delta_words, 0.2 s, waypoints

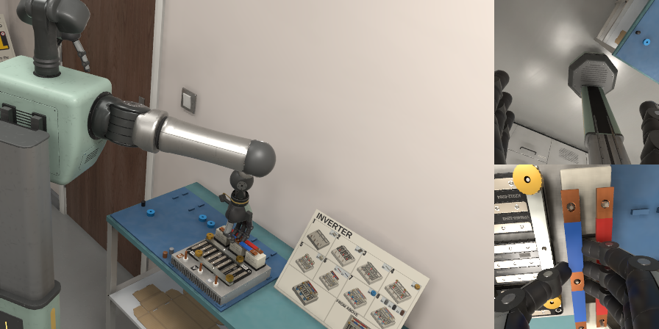R 118 1127 1496, 4 100 2, 70 -4 72, 8, tips 0 -14 144, 23 13 146, 0 12 146, -23 12 147. L -523 692 1795, 0 100 0, 94 0 -33, 126, tips 0 76 145, 23 -74 147, 0 -74 147, -23 -74 147. Base. Camera 1239, 7 49 87, 99 -14 0

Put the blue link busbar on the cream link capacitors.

R right 1 down 1 cw 1 close 8t500502499i500499499m500499499r500499500 L left 1 tipaway 0 B500500500
